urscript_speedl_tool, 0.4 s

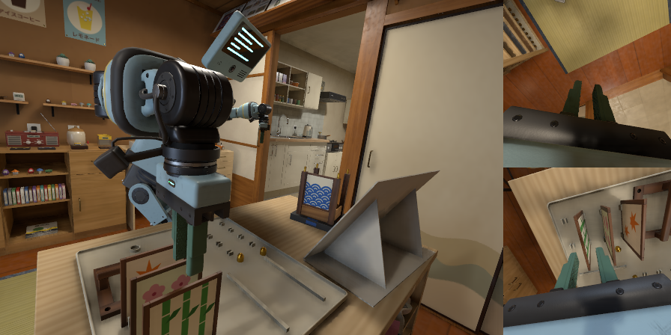R -70 186 280, 0 100 0, -66 0 75, 30. L 77 120 1527, 0 100 0, -3 0 100, 20. Base. Camera 360, 2 19 98, 100 -9 0

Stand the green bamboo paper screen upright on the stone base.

speedl(in_tool([0.009, -0.003, 0.024, -0.01, 0.00, -0.01]), a=5) # right
rq_move(186) # right
speedl(in_tool([0.000, 0.000, 0.000, 0.00, 0.00, 0.00]), a=5) # left
rq_move(209) # left
set_base([0.000, 0.000, 0.000])
